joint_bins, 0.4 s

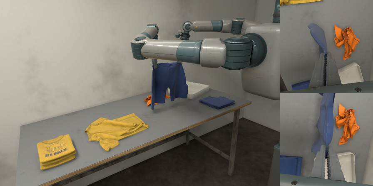R joints 99 15 -91 70 -86 81 -37, 759 -25 362, 17 15 -97, 98 3 18, 6. L joints 92 33 -79 79 87 -89 -43, 752 199 361, 18 -14 -97, 98 3 17, 4. Torso joints 811. Base. Camera -430 899 665, 85 -40 -34, -45 -89 -8

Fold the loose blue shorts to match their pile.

128 128 128 128 128 128 128 12 128 128 128 128 128 128 128 10 128 128 128 128
